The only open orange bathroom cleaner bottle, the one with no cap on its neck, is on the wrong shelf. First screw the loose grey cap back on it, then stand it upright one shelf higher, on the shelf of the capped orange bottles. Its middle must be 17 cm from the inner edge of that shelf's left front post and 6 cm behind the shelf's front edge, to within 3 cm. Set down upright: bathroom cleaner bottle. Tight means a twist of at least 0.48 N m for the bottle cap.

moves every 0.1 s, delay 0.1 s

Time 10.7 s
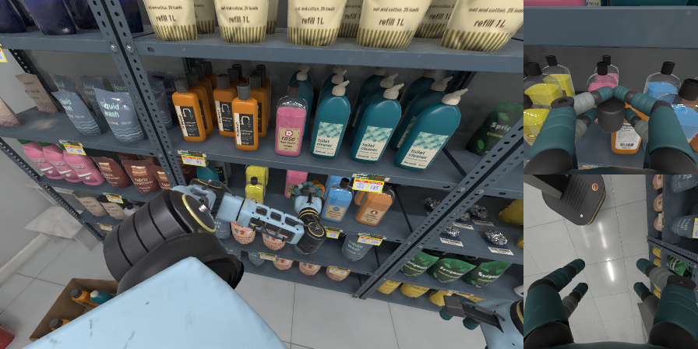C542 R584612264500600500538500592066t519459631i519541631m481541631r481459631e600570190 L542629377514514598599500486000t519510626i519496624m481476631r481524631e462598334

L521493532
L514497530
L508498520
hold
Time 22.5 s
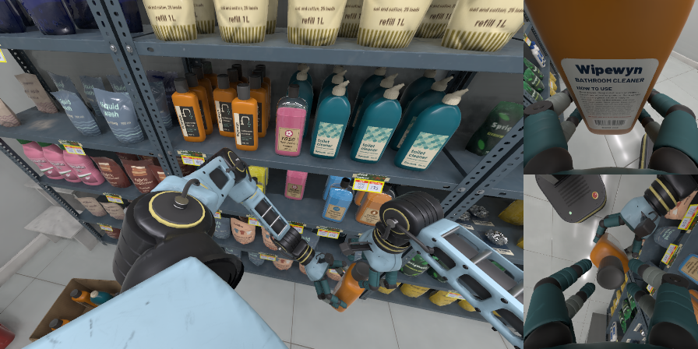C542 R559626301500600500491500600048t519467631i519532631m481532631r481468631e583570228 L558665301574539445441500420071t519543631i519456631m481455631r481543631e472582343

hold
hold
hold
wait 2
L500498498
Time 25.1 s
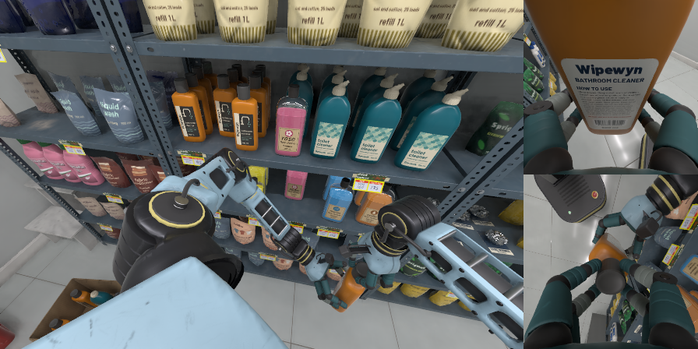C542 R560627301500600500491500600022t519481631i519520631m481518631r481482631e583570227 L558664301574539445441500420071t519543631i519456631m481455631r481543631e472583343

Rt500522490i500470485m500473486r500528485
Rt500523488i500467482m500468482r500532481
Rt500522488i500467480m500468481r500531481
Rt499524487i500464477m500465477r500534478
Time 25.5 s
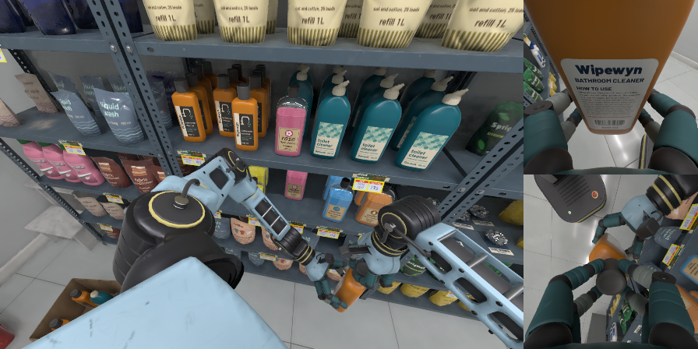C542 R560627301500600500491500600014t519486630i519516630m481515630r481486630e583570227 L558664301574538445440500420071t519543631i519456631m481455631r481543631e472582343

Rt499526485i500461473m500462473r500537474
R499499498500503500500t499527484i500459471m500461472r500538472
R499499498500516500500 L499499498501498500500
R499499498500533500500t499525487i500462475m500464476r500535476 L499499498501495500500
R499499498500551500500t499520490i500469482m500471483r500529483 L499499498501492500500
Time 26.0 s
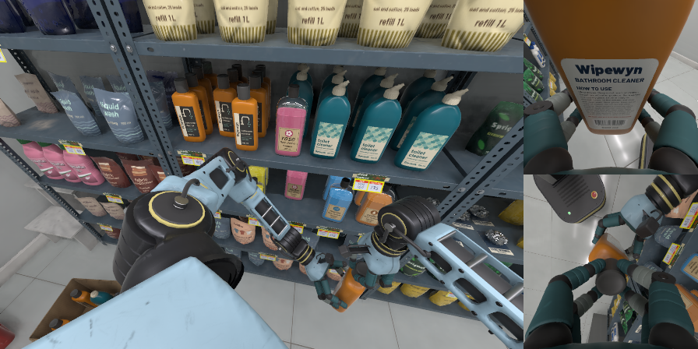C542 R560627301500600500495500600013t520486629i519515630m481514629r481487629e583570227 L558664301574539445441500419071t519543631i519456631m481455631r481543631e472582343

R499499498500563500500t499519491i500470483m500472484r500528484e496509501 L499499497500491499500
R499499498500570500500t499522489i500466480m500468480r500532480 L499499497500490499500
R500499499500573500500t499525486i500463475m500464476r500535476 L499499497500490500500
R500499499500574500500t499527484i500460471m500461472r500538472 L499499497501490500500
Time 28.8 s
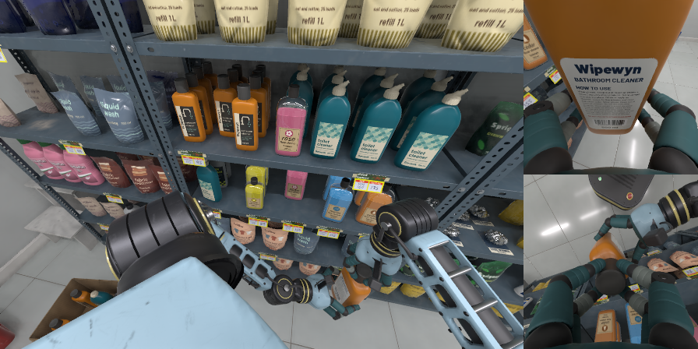C542 R560628301500600500418500558012t520486630i519515630m481514630r481487629e575587227 L559665300592538510511500401071t519542631i519455631m481455631r481543631e449605323

Ri502461472m502461471r502537472
R500498499i502462473m502461471r502537473
Ri502462472m502461471r502536473
Ri502461472m502461471r502536473
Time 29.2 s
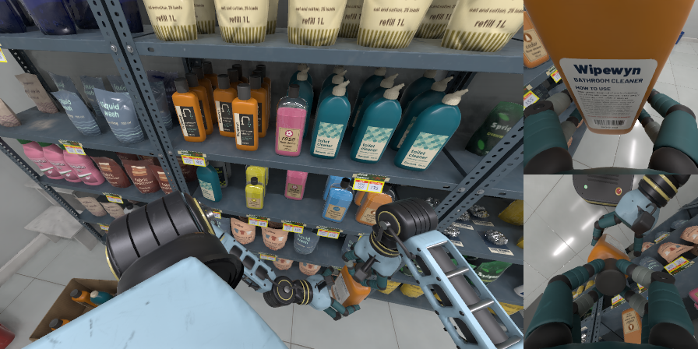C542 R560628301500600499435501576013t519485630i519514630m481514630r481488629e574587227 L559664300592538511512500401071t519542631i519455631m481455631r481543631e449605323

Ri502461472m502461471r502536473
Ri502461472m502461471r502536473
Ri502461472m502461471r502536473
Ri502461472m502461471r502536473
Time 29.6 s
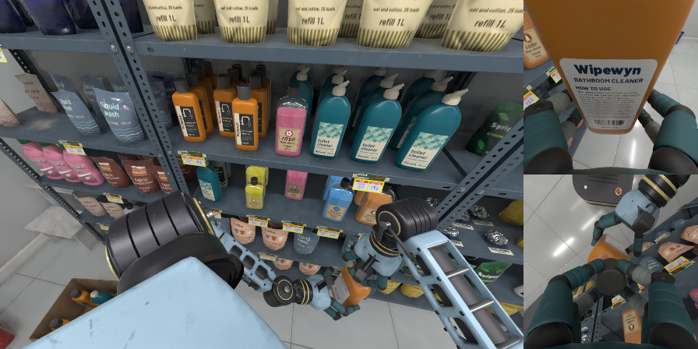C542 R560628301500600499435501576014t519485630i519515630m481514630r481488629e574588227 L559664300592538511512500401071t519542631i519455631m481455631r481543631e449605323

R500498499i502461472m502461471r502536473
Ri502461472m502461471r502536473
Ri502461472m502461471r502536473
Ri502461472m502461471r502536473
Ri502461472m502461471r502536473
Ri502461472m502461471r502536473
Ri502461472m502461471r502536473
Rt499515494i501478489m501478489r501520489
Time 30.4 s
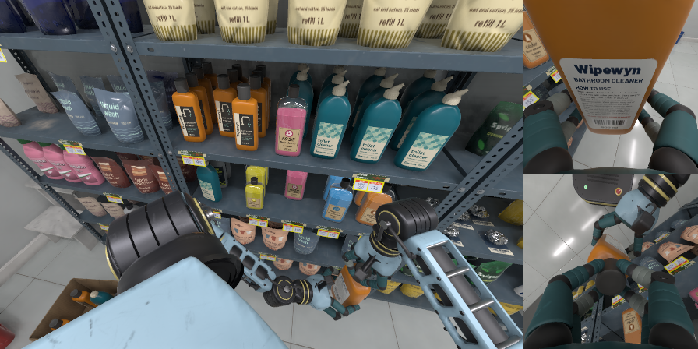C542 R560628301500600499435501576014t519485630i519515630m481514630r481488629e574587227 L559664300592538511512500401071t519542631i519455631m481455631r481543631e449605323

Rt500501500i500499500m500501500r500500499
Rt500498500i500502500m500502500r500498500
Rt500497500i500504500m500504500r500496500
Rt500491500i500510500m500511501r500487501 Li501553482m501553482r501450483
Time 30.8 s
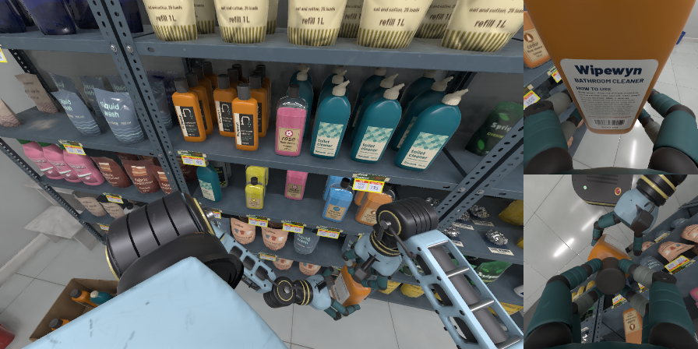C542 R560628301500600499436500577020t519481631i519518631m481516630r481487629e574587227 L559665300592538513513501401071t519543631i519455631m481455631r481543631e449605323

Rt499476500i500524500m500523501r500470501
Rt499476500i500527499r500467500
Rt499486500i500516500r500481500 Li501552483m501553482r501450483
Rt500498500i500505500m500507500r500495500
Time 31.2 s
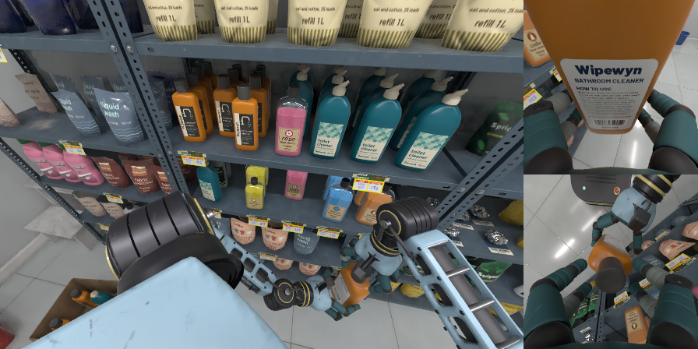C542 R560628301500600500438501578068t518458631i519542631m481537631r481458630e574588227 L559665300591538515516501401071t519542631i519455631m481455631r481543631e449606322

Ri500498501
R500492498501498500500 Li501553482m501553482r501450483
R500478498501495500500
R501465495501490500500e510482503
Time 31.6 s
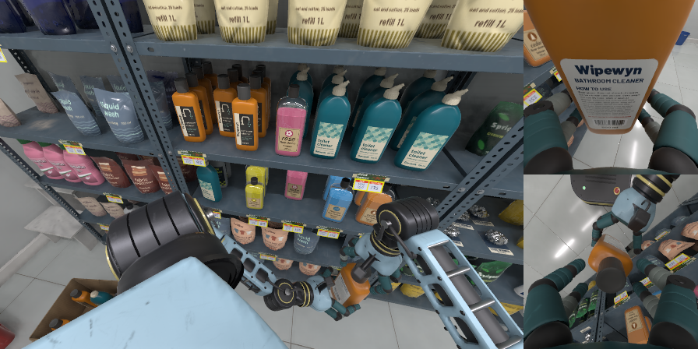C542 R560626301500600500437500577064t519460631i519540631m481540631r481460631e575587227 L559665300591538515516500401071t519542631i519455631m481455631r481543631e449606322

R502456490500485500500e518472501 Li501552483m501553482r501450483
R505459481500483500500e527469492 L496497502501499500500
R508470471499481500500e532471482 L489494507501496500500
R510482464499482500500e534476473 L480490514501493500500i501553482m501553482r501450483
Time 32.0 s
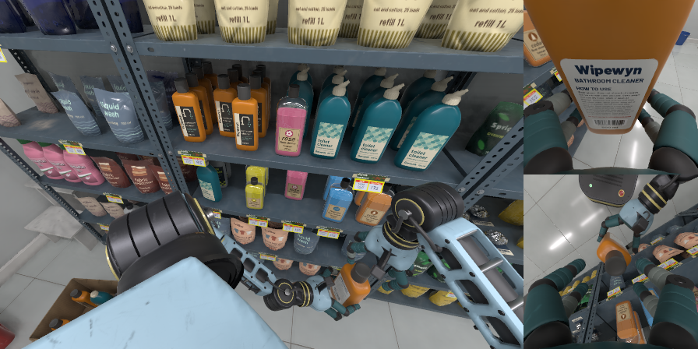C542 R561615298501600501426500568064t519460631i519540631m481540631r481460631e579581227 L558664301591538515516501401071t519542631i519455631m481455631r481543631e449606322

R511491462499483500500e531480470 L472486520500490500500
R508495468499487500500e524484474 L464482527500487500500
R505497479 L457479533500485500500i501552483m501553482r501450483
L452477538500483499500
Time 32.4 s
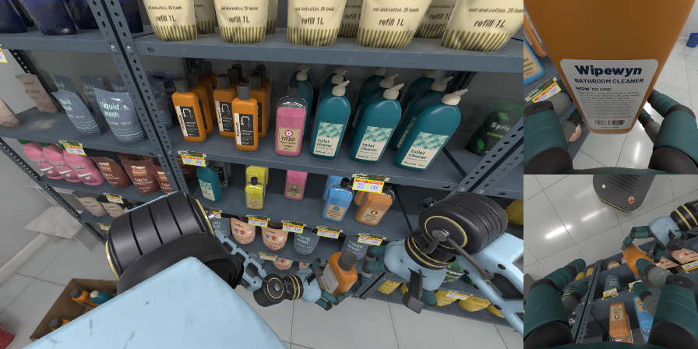C542 R564611287501600501415501553064t519460631i519540631m481540631r481460631e590573217 L547660309588539527529501404071t519542631i519455631m481455631r481543631e441599326

L448476540501482499500
L446475542501481499500
R500500498 L445474541501481500500
L445474541501480500500
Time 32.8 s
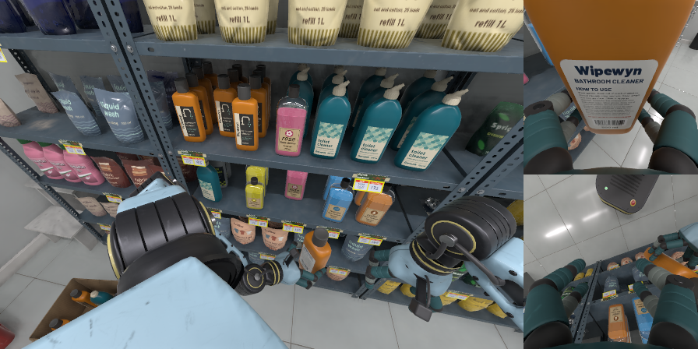C542 R564611286501600500415501553064t519460631i519540631m481540631r481460631e591573216 L531652322582539543546500411071t519542631i519455631m481455631r481543631e433586330

L444474541501480500500
L444475541501480499500
L443474540501481499500
L442475540501481499500
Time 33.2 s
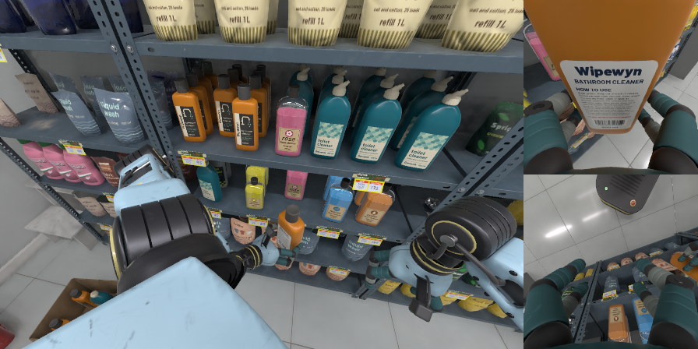C542 R565612286501600500415501553064t519460631i519540631m481540631r481460631e591573216 L513645336571539558563500423071t519542631i519455631m481455631r481543631e431570336

L442474540501480500500
L442474540501480500500
L442474539501480500500
L441474539502480500500
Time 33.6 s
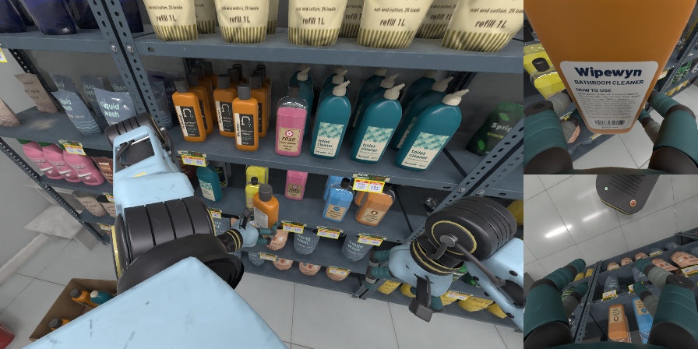C542 R565612286501600500415501553064t519460631i519540631m481540631r481460631e591573216 L497639347560539570576500435071t519542631i519455631m481455631r481543631e433557339

L440473538502480500500
L440472537502480500500
L440471536501480500500
L441470534501480500500
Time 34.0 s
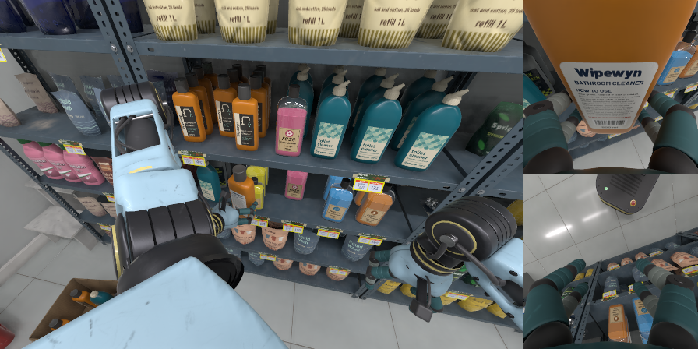C542 R565612286501600500415501553064t519460631i519540631m481540631r481460631e591573216 L479631359545539581588500452071t519542631i519455631m481455631r481543631e438541340

L442468532501480501500
L445468529501481501500
L450469526501483501500
L456472521502485500500
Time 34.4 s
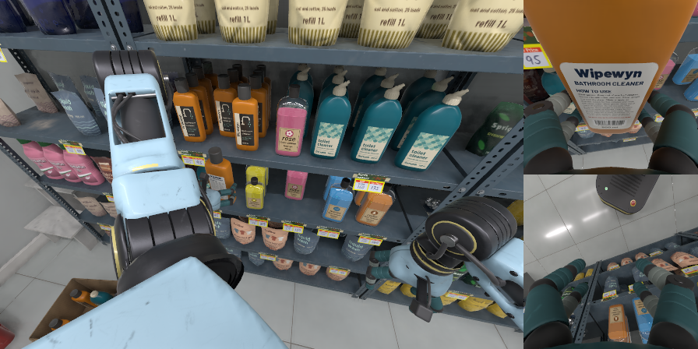C542 R565612286501600500415501553064t519460631i519540631m481540631r481460631e591573216 L461622369528540588595500470071t519542631i519455631m481455631r481543631e443528338

L463476517501487500500
L472482512501490500500
L483488507i501552482m501553482r501450483
hold
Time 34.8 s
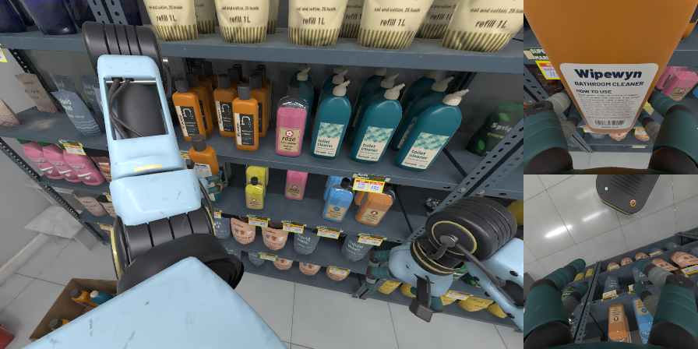C542 R565612286501600500415501553064t519460631i519540631m481540631r481460631e591573216 L449616375516539591599500483071t519542631i519455631m481455631r481543631e447518334

hold
hold
hold
L500498498501500500500
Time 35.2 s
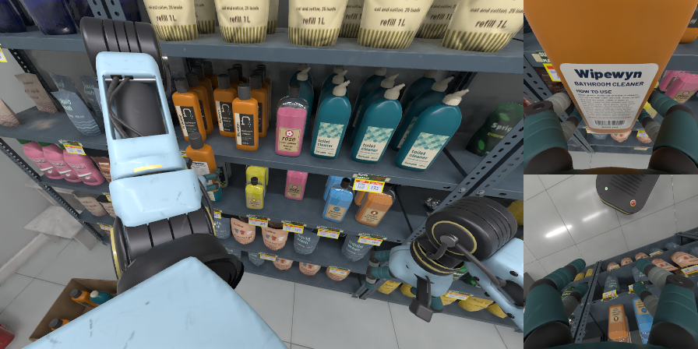C542 R565612286501600500415501553064t519460631i519540631m481540631r481460631e591573216 L449615376515539591599500484071t519542631i519455631m481455631r481543631e447518334

hold
R500500498
Li501553482m501553482r501450483
hold
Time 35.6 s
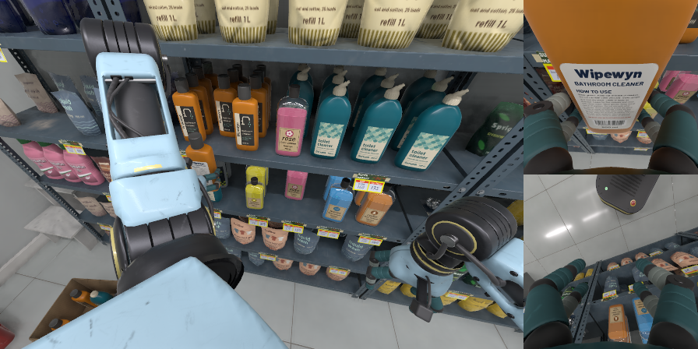C542 R565612286501600500415501553064t519460631i519540631m481540631r481460631e591573216 L449615376515539591599500484071t519542631i519455631m481455631r481543631e446518334

Li501552482m501553482r501450483
Li501552483m501553482r501450483
Li501552482m501553482r501450483
Li501553482m501553482r501450483
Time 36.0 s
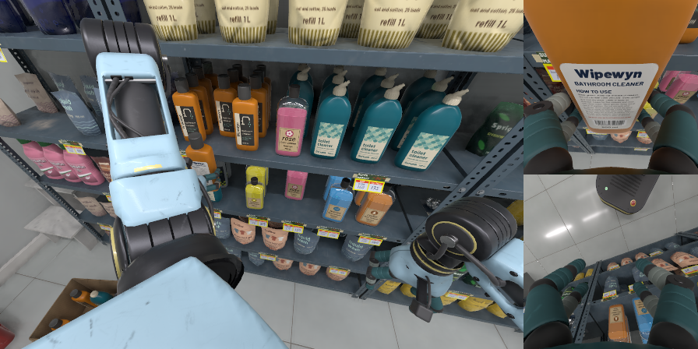C542 R565612286501600500415501553064t519460631i519540631m481540631r481460631e591573216 L449615376515539591599500484071t519542631i519455631m481455631r481543631e446518334

hold
R500498498 L499496498i501552482m501553482r501450483
R500493498e500493500 L499491498i501552483m501553482r501450483e501493500
R500485498e500485500 L499483498i501552482m501553482r501450483e501485500
R500476498e500477501 L500474498i501553482m501553482r501450483e502476500
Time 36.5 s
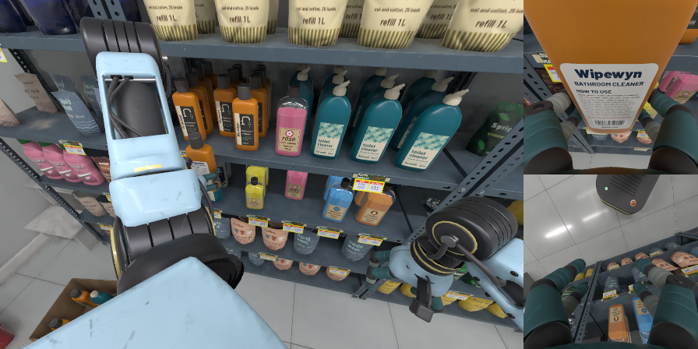C542 R565611286501600500415501553064t519460631i519540631m481540631r481460631e591572216 L448615376515539591599500484071t519542631i519455631m481455631r481543631e447517334

R499468498e500471502 L500467498i501553482m501553482r501450483e503468498
R499466498e500470502 L500465498i501552482m501553482r501450483e503466497
R499468498e500471501 L500468498i501552483m501553482r501450483e502469498
R500471498e499473501 L500470498i501552482m501553482r501450483e501472499
